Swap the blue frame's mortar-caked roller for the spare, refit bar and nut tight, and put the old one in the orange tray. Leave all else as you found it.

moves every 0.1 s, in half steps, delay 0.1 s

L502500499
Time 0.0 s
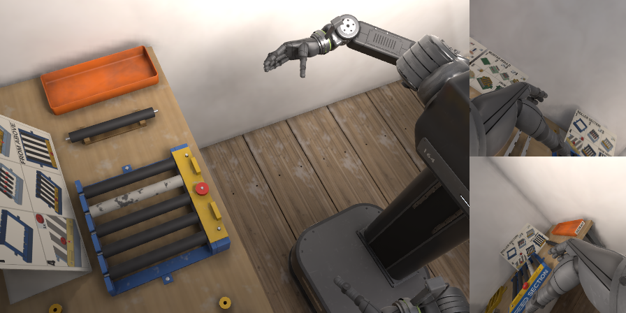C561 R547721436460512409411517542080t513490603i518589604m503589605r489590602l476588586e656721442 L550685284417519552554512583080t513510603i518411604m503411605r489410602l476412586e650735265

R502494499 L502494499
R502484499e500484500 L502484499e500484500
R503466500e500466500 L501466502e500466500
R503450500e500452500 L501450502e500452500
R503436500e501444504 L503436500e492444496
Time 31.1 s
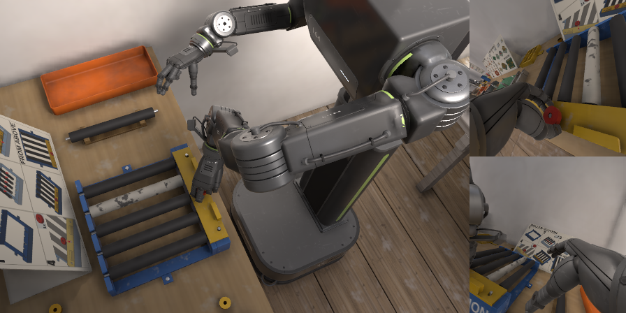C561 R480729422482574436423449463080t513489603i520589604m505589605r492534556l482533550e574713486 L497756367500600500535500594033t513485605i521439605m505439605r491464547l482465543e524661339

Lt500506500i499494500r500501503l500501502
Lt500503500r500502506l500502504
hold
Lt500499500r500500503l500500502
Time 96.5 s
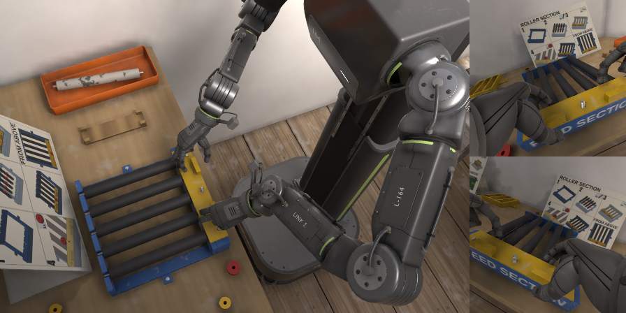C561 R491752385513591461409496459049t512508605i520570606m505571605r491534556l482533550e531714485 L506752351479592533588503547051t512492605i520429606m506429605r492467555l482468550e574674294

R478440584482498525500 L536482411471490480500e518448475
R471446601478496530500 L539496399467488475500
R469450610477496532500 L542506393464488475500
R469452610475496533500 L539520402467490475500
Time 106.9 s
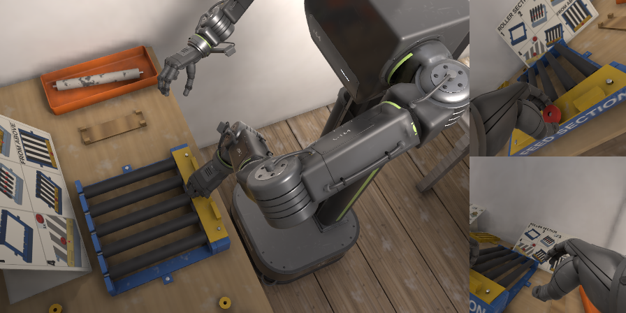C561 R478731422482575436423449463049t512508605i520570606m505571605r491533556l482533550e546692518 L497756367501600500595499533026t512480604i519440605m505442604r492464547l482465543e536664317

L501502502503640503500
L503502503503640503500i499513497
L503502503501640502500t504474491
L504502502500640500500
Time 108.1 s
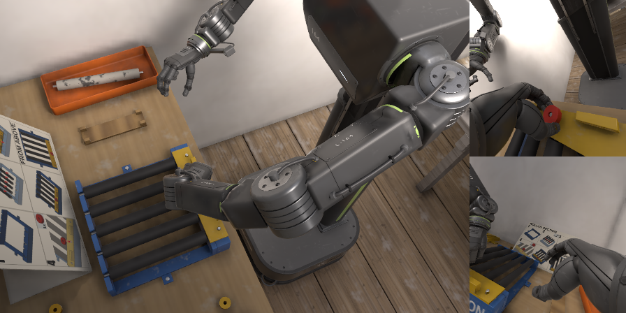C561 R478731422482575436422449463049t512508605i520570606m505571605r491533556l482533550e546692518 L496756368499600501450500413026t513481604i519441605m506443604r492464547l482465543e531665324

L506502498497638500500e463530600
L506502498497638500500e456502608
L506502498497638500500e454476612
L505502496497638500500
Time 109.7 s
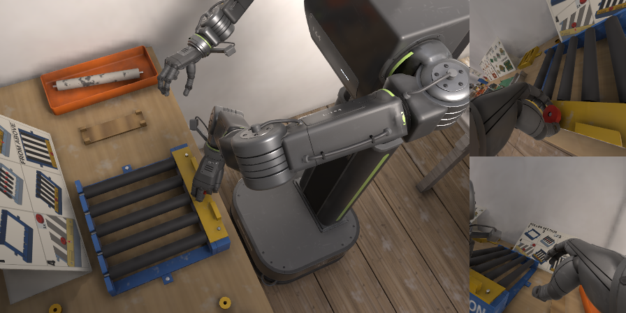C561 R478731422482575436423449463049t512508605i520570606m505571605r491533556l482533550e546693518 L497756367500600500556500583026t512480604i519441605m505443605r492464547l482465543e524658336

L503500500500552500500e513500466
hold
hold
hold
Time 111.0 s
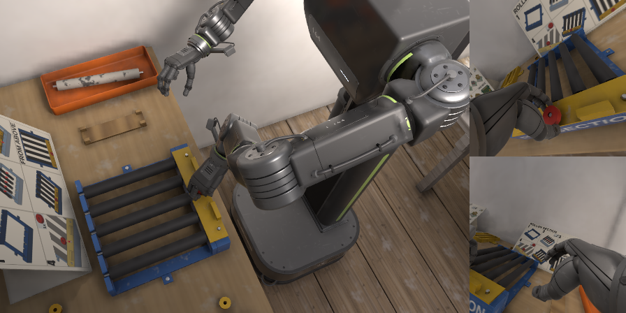C561 R478731422481575436422449463049t512508605i520570606m505571605r491533556l482533550e546692518 L497756367500600500557500582034t512484604i519436606m504438605r492464547l482465543e525662335

L504498502500364500500t500505500i501497500m501496500r500502506l500501505e471486588
L503496500500362500500t500501500l500500503e478490575
L503496500500362500500t500499500r500500503e487498557
L501496502500362500500r500500503l500500501e494506541
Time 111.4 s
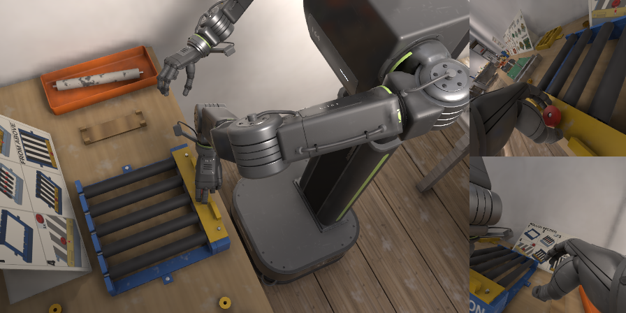C561 R478731423482575436422449463049t512508605i520570606m505571605r491533556l482533550e546693518 L497756367500600501482499598045t513490604i520432606m505433605r492466553l481466547e521660347

L503498500500362500500t500499500r500500502l500500501e497514528
L502498499500362500500m500499500r500500502l501501503e502516512
L500498500500362500500l501501502
L500498500502362499500
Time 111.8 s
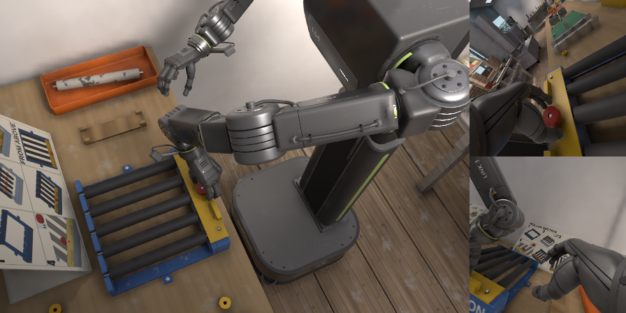C561 R478731423482575436422449463049t512508605i520570606m505571605r491533556l482533550e546692518 L497756368499600500416500555044t513489604i520432606m505433605r492466555l482467549e521662350

L502498499502362499500e524538434
L503500497502362499500
L503500495500362500500
L503500495500364500500e544512395
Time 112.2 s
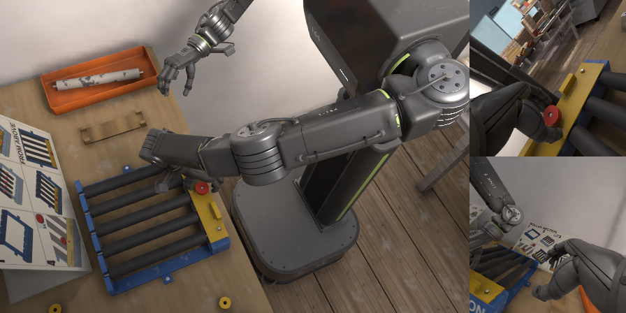C561 R478731422482575436422449463049t512508605i520570606m505571605r491533556l482533550e546692518 L497756368500600500403500477044t513489604i520432606m505432605r492466556l482467550e525667338

L502498496500362500500e556512385
L503498497503362500500
L503496497503362500500
L503496497504362502500
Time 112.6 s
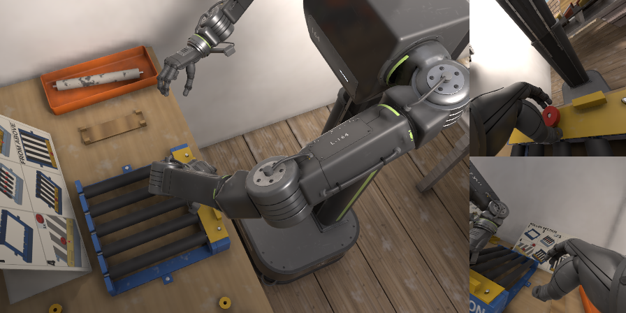C561 R478731422482575436422449463049t512508605i520570606m505571605r491533556l482533550e546693518 L497757368500600499449499414044t513489604i520432606m505432605r492466556l482467550e535667320

L502496499501362502500
L503496500501366502500
L503496500504388502500
L504496502504414502500
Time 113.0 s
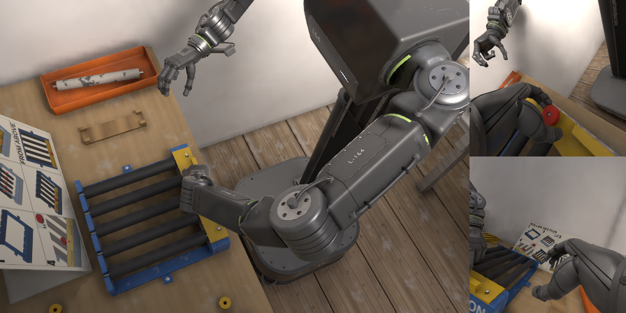C561 R478731422482575436423449463049t512508605i520570606m505571605r491533556l482533550e546693518 L497756368501600498525498403044t513489604i520432606m506432605r492466556l482467550e540659311

L503496500504434502500
L503496500501442502500e475458523
L502498499501438502500
L503500497498416501500e497504505
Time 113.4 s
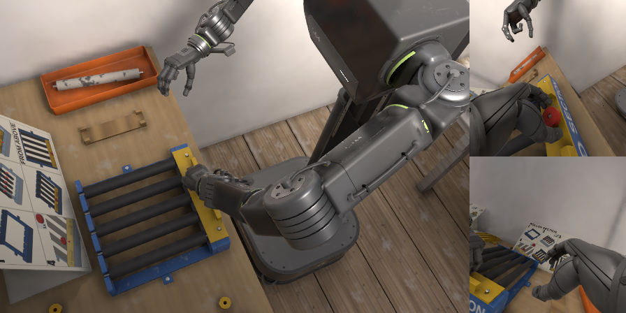C561 R478731423482575436422449463049t512508605i520570606m505571605r491533556l482533550e546692518 L497756368500600502562501421044t513489604i520432606m505432605r492466556l482467550e535652314

L503500497498390501500e516536487
L505500496499372498500e538580474
L509502495497366497500e557620475
L509502492499364496500e547626498
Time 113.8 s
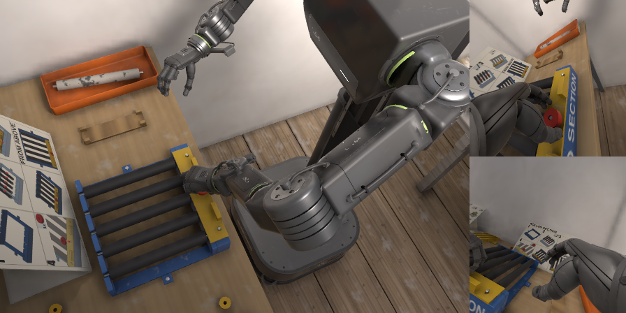C561 R478731423482575436422449463049t512508605i520570606m505571605r491533556l482533550e546692518 L496756368499600501596502473044t513489604i520432606m505432605r492466556l482467550e540662311

L508502494499364496500e526614528
L506502498500366497500e469554566
L505502503499368498500e404466614
L500498503497366503500e378414645
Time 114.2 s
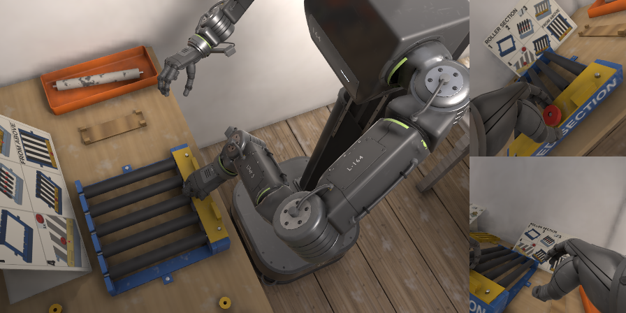C561 R478731422481575436423449463049t512508605i520570606m505571605r491533556l482533550e546693518 L498757368502600502587497549044t513489604i520432606m505432605r492466556l482467550e537673320

L496492498495370504500e397412646
L495490497495406504500e440444603
L499492498497448503500e473474555
hold
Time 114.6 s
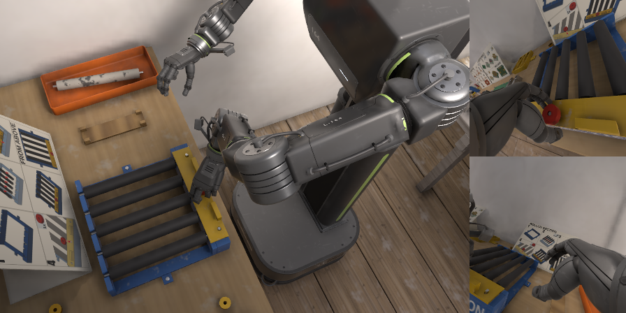C561 R478731423482575436422449463049t512508605i520570606m505571605r491533556l482533550e546692518 L497756368500600501539499592044t513489604i520432606m505432605r492466556l482467550e524661338

hold
hold
hold
hold
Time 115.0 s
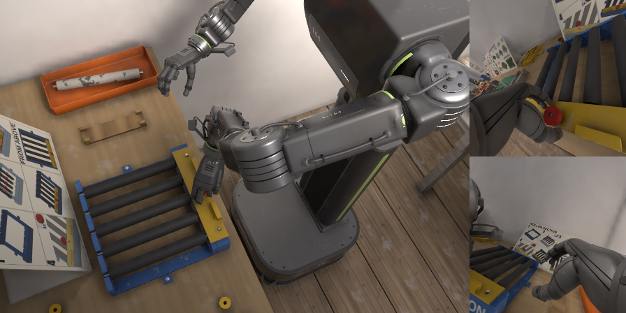C561 R478731422482575436423449463049t512508605i520570606m505571605r491533556l482533550e546692518 L497756367500600500534500594044t513489604i520432606m505432605r492466556l482467550e524661339

hold
hold
L502500499
hold
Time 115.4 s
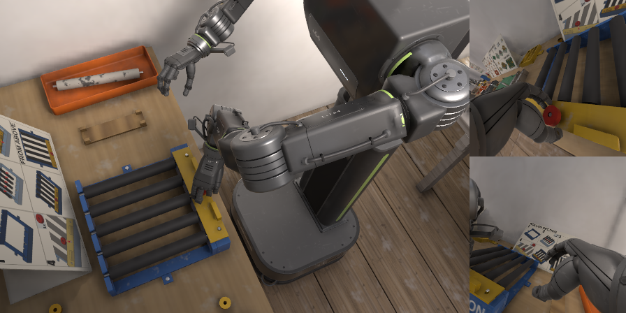C561 R478731422482575436422449463049t512508605i520570606m505571605r491533556l482533550e546692518 L497756368500600500534500594044t513489604i520432606m505432605r492466556l482467550e524661339

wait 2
Lt500494500i500506500m500505500
L502496499t500489500i500512500m500511500
Lt500494500i500503500m500502500
Lt501480495i499509497m499509497r500500498l500500498
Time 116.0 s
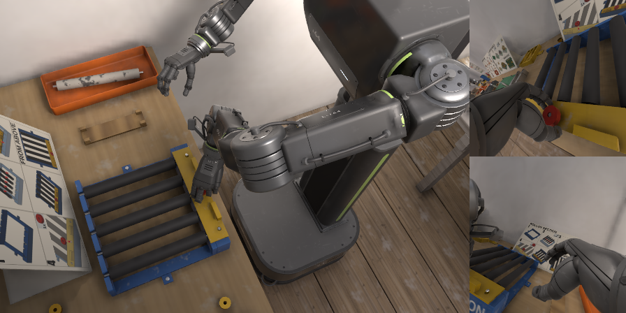C561 R478731423482575436422449463049t512508605i520570606m505571605r491533556l482533550e546692518 L497756368500600500534500594030t513483605i520440606m506439605r492466556l482467550e524661339

Lt503467487i498516495m499515494
L502500499500508500500t505459479i497521492m499520492r500500497l501500498
L503498497500544500500m500518493l501500498e507496477
L503498497500588500500t506460479i497523492m500519492r500500498e520500445
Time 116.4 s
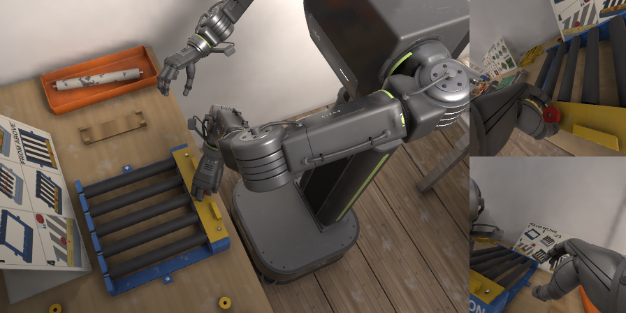C561 R478731423482575436422449463049t512508605i520570606m505571605r491533556l482533550e546692518 L497756368500600500537500593025t512479604i519441605m504441604r492466553l483467548e524661338

R503498497 L503500497500620500500t505461480i498522493m500519493r500500498l500500498e537508413
L503500497500634500500t504464483i499520494m500517494r500500498l500500498e559516388
L503500497500638500500t503468486i499517495m501514495r500500498e573520381
L502500499501638502500t502473489i498514496m501511496r500500498l500499498e575510390
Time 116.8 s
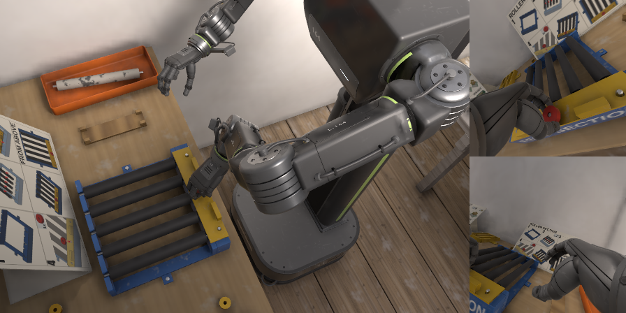C561 R478731422482575436423449463049t512508605i520570606m505571605r491533556l482533550e546692518 L497756368501600500586499550025t513479604i521441605m504442604r492466551l482467545e532663322

L502498499503638503500t501477492i497511497m500509497r500500498
L502498499503638503500t501480494i498509498m500508498r500499498
L502498499501640502500t501481495m501507498l500499499e507446477
L503500500501640502500i499509498
